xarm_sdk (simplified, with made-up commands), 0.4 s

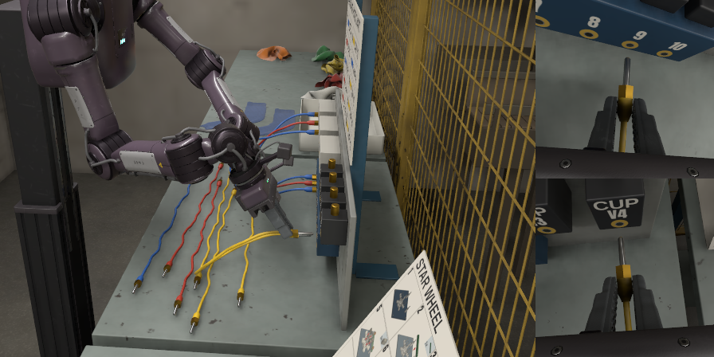R 533 -378 197, 54 -1 -84, -1 -100 0, 14. L 536 -156 67, 54 -30 -79, -2 -94 35, 14. Base. Camera 546 -1401 771, -4 91 -42, 100 6 2
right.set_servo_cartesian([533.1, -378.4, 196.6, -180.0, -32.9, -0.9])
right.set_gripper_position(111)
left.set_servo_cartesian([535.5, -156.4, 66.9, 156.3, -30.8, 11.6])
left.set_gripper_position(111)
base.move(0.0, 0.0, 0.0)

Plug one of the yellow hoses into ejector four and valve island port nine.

right.set_servo_cartesian([539.2, -379.1, 196.6, -180.0, -32.8, -1.0])
right.set_gripper_position(2)
left.set_servo_cartesian([540.9, -157.6, 67.3, 156.3, -30.7, 11.7])
left.set_gripper_position(3)
base.move(-0.1, 0.0, 0.0)
